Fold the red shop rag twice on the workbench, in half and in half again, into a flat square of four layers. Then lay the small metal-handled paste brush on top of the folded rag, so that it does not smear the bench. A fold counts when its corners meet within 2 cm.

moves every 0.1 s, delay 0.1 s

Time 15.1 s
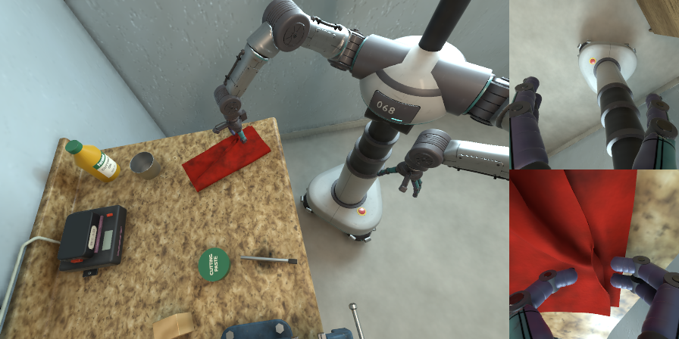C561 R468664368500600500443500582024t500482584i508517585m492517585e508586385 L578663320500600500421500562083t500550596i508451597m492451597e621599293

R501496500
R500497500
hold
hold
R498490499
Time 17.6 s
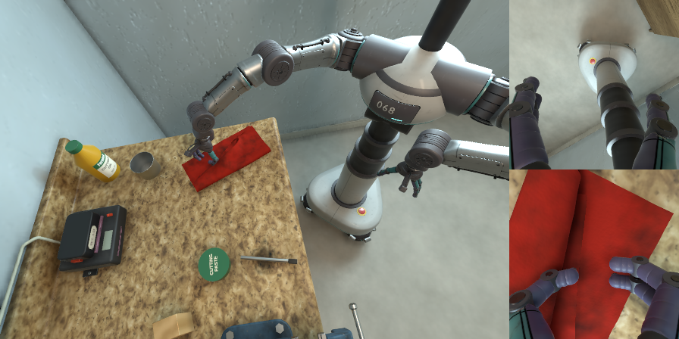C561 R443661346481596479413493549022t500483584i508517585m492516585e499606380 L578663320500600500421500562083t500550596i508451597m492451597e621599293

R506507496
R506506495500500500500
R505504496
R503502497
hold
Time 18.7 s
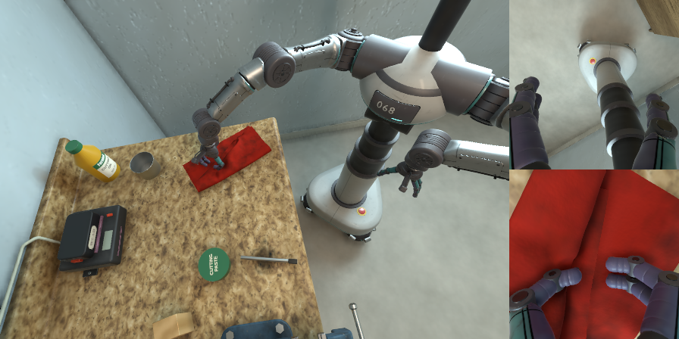C561 R446665343482596479411493545016t500486584i508513585m492513585e500606379 L578663320500600500421500562083t500550596i508451597m492451597e621599293

R502499498501493502500t500503500i500495500m500495500
R503499498501493501500t500503500i500495500m500495500
R503500499501495501500t500503500i500495500m500495500
R503500499t500504500i500495500m500495500
R503500499t500504500i500495500m500495500
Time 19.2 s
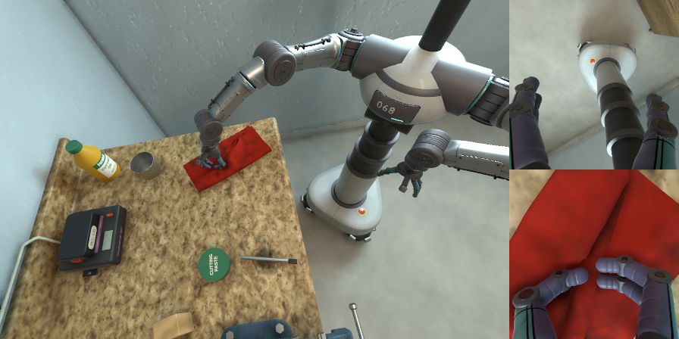C561 R448665343482596479407490535004t500490584i508506585m492506585e500605379 L578663320500600500421500562083t500550596i508451597m492451597e621599293

R503500499t500504500i500495500m500495500
Rt500504500i500495500m500495500
Rt500504500i500495500m500495500
Rt500504500
Rt500505499i500497499
R499496502t500505499
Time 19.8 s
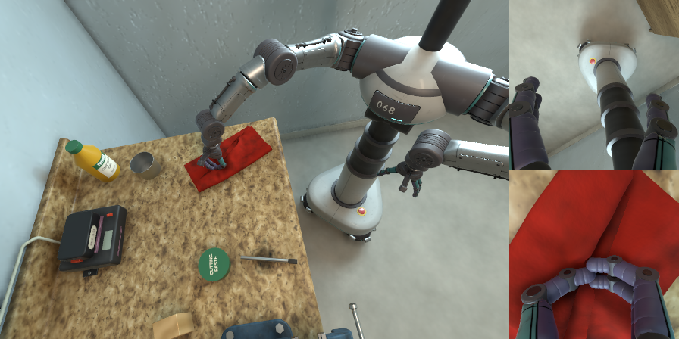C561 R449665342482596479407490535000t500496585i508500586m492500586e501604378 L578663320500600500421500562083t500550596i508451597m492451597e621599293

R498492503t500506499
R496490504499503500500t500503497i500496497m500496497
R495490505499506500500t500505495i500494496m500494496
R494490506499510501500t500507493i500492495m500492494
R493489507498513501500
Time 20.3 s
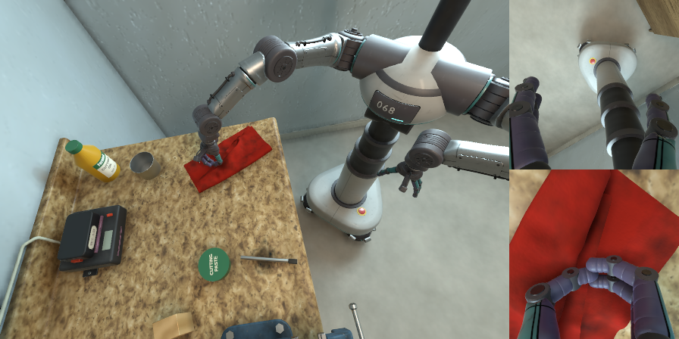C561 R447661344480596479409490541000t500498585i508499585m492499586e501601380 L578663320500600500421500562083t500550596i508451597m492451597e621599293

R492489508497514501500t500500499i500503500m500503500
R492490508497513501500t500499501m500504500
R496494505499508500500i500503500m500503500
Rt500501500i500500499m500500499
R500500500t500502499
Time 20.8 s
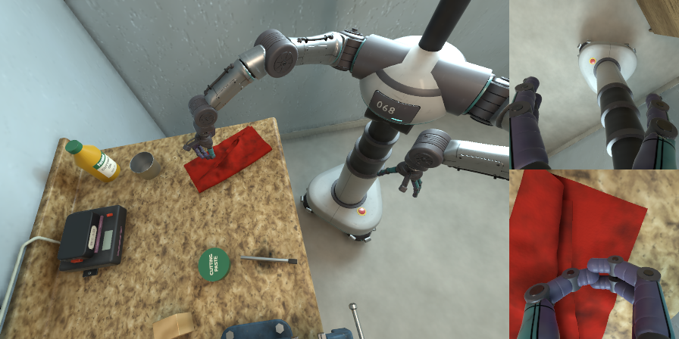C561 R443656347475595480420491559000t500498584i508501585m492501585e501600380 L578663320500600500421500562083t500550596i508451597m492451597e621599293

hold
hold
hold
hold
hold
hold
hold
hold
hold
hold
hold
hold
Rt500500499
Ri500500499
hold
Ri500499499
Rm500499499
hold
hold
Rt500501500
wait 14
Ri500500499
hold
hold
Ri500499500
hold
hold
hold
Rt500500499m500500499
hold
hold
R500500500
R501505497500496499500t500499500i500502500m500501500
R502509493501493497500t500492501i500508500m500507501
R502510492501493497500t500486502i500514501m500514501
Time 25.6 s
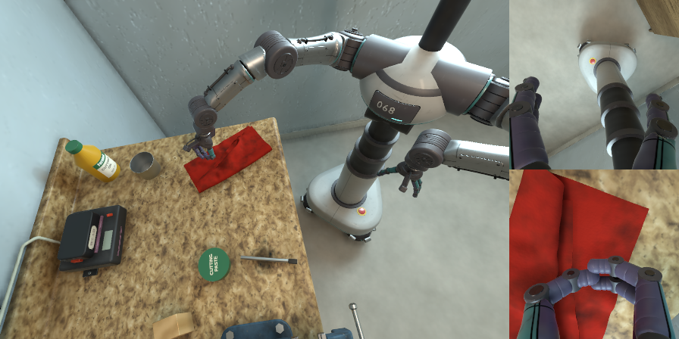C561 R443657347476595480418491557000t500498583i508501584m492502584e501601380 L578663320500600500421500562083t500550596i508451597m492451597e621599293

R502510493501495498500t500485502i500514501m500514501
R503509495t500490501
R503508497t500496500
R504508497
R505507496
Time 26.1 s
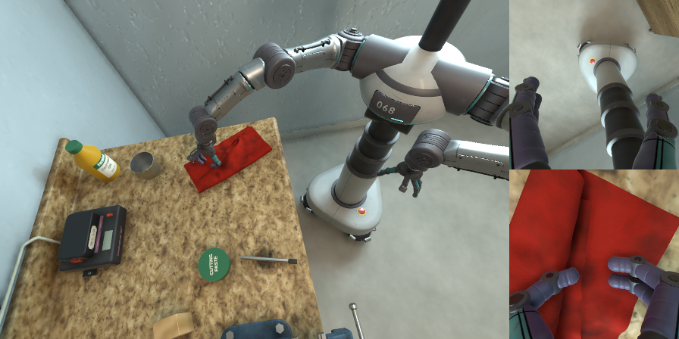C561 R445663344481596480414493551022t500483584i508516585m492516585e500607378 L578663320500600500421500562083t500550596i508451597m492451597e621599293

R504505496t500501500i500499500m500499500
R504504496
hold
R501501499
hold
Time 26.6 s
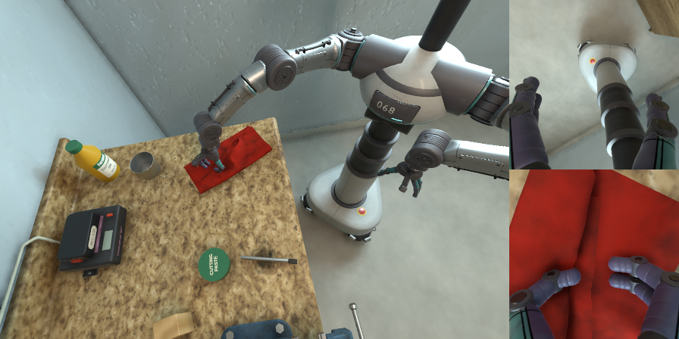C561 R447665342481596480414493551020t500484584i508516585m492516585e500606377 L578663320500600500421500562083t500550596i508451597m492451597e621599293

Rt500499501
hold
R500501500t500498501
R500502500
hold
R500502500t500497502
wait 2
R500501500500498500500t500502502i500496500m500496500
R501500499501497501500t500504501i500495500m500495500
R502500498501495501500i500494500m500495500
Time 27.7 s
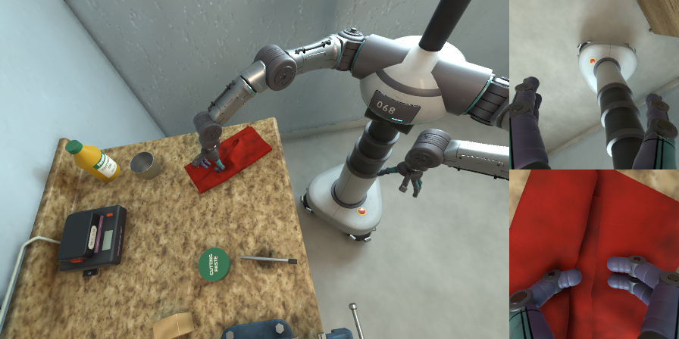C561 R447665341481596480413493549015t500486583i508513585m492513585e500607377 L578663320500600500421500562083t500550596i508451597m492451597e621599293

R502500498501494501500t500503501i500494500m500495500
R502500499501493502500t500502501i500494500m500495500
R503500498502493502500t500502501i500494500m500495500
R503501498t500503501i500494500m500495500
R503501499500499500500t500503500i500494499m500495500
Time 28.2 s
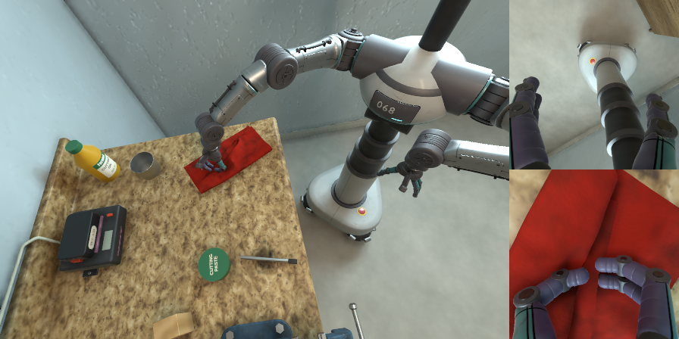C561 R448665340481596480408490539004t500491584i508506585m492507585e501606377 L578663320500600500421500562083t500550596i508451597m492451597e621599293

Rt500503501i500494500m500495500
R502501499t500504500i500494499m500494499
Rm500495500
Rt500504500m500495500
Rt500504500m500495500
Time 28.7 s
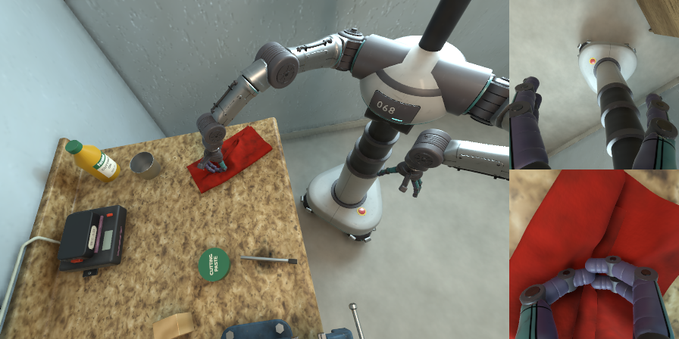C561 R449665340481596480408490538000t500495584i508499586m492502585e501605376 L578663320500600500421500562083t500550596i508451597m492451597e621599293

R500500501t500505500i500498499m500499500
R499497502
R498494502t500506499
R497490503500502500500t500502498i500497498m500497498
R496489505500504500500t500504496i500494496m500494497
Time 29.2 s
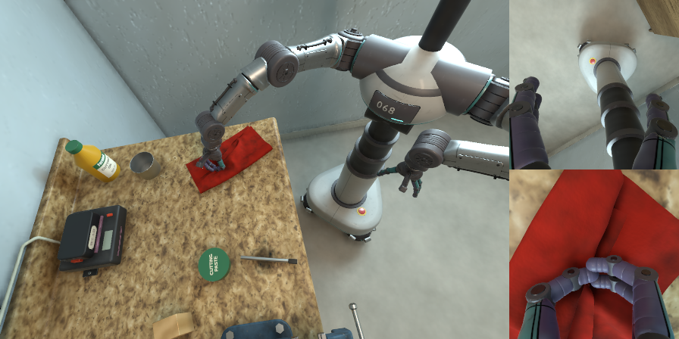C561 R449664341481596480408490539000t500498586i508500586m492501586e501604377 L578663320500600500421500562083t500550596i508451597m492451597e621599293

R495489507499508500500t500506494i500492495m500493496
R493488509498512500500
R492488510498514500500
R493489509498513500500t500499500i500503499m500503500
R496494505499508500500
